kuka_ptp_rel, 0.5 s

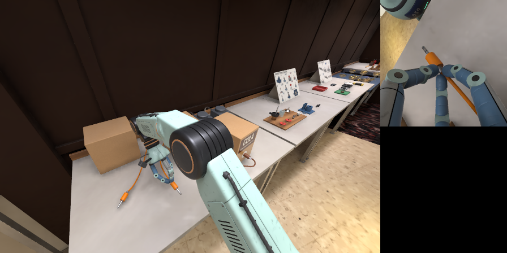R joints -15 35 67 -5 104 -3, 426 105 69, -58 -21 -79, 74 27 -61, 7, tips 0 -17 145, 8 2 147, -9 1 147. Torso joints 154. Base. Camera 63 174 564, 76 -34 -55, -41 -91 0

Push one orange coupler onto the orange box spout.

PTP_REL {A1 -3.04, A2 -6.31, A3 11.20, A4 -12.47, A5 -9.48, A6 -16.43}
GRIP(0.0)
SET_index({index_x -0.1, index_y -1.0, index_z 0.0})
SET_middle({middle_x -0.1, middle_y -1.1, middle_z 0.2})
